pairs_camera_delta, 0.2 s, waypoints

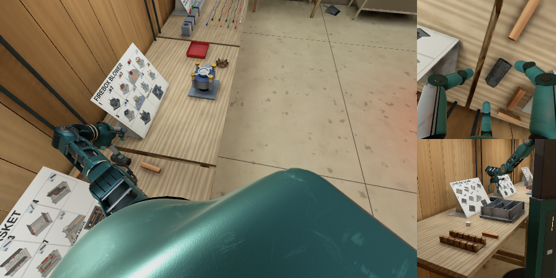R -411 31 800, 6 41 91, -40 85 -35, 96, tips 0 -37 152, 57 33 153, -57 33 152. Base. Camera 813, 0 -52 -86

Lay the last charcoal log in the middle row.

position x=+0 y=+12 z=+18 grip=+1 thumb thumb_x=+0 thumb_y=+0 thumb_z=+0 index index_x=+0 index_y=+0 index_z=+0 middle middle_x=+0 middle_y=+0 middle_z=+0 | base forward=+1 left=+0 turn_left=+0.0
